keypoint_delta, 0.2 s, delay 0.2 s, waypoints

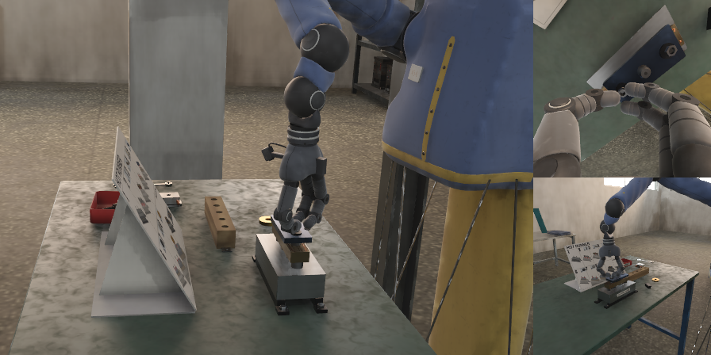R 89 459 1204, 3 100 6, 55 -7 83, 3, tips 0 -15 158, 15 13 161, -15 8 159. Base. Camera 604, 2 29 96, 100 -5 0

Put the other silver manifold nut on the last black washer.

R500503501502499502497500495t500503499i500495498m500500500 B500500500
